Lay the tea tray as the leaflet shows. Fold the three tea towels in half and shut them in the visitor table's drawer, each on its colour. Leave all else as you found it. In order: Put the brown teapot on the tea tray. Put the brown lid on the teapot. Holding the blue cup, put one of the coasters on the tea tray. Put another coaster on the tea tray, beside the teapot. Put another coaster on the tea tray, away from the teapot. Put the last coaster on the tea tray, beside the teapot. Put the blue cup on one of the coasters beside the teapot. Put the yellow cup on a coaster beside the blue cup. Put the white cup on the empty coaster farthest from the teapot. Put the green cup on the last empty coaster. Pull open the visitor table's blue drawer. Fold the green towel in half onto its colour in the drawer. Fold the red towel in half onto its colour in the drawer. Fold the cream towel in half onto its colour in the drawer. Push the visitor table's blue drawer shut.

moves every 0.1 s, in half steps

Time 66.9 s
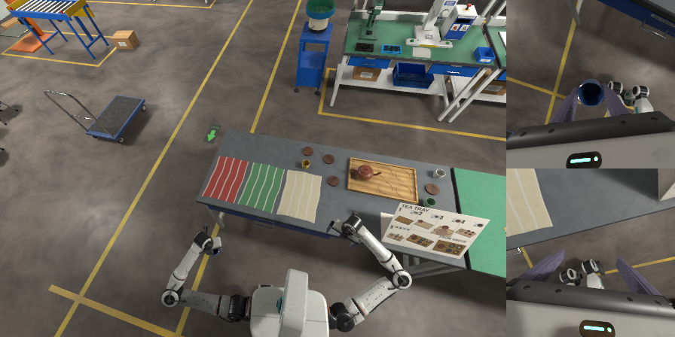C558 R591829330499600499579500439128e638791280 L417827312500600499597500525056e380794257

B512501563
R499500502 B513501567
B513501571
L499500497 B513501574
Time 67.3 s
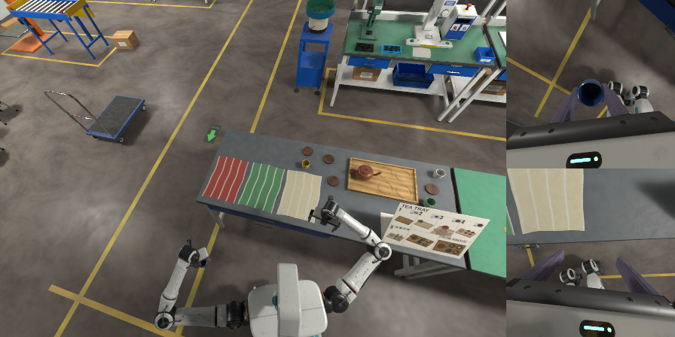C558 R569829350499600499590500457128e625791310 L402827296500600499590500544056e377794234

B514501577
B514501579
B515501580
B515501581
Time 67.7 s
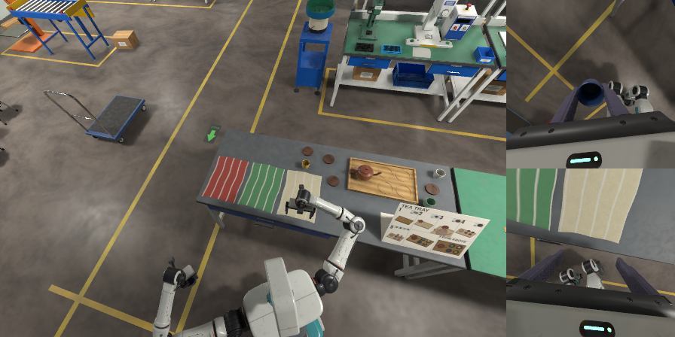C558 R537829366500600499598500480128e601791341 L389827273500600499576500564056e379795207

Le503490497 B515501582
B515501582
B515501582
B515501581
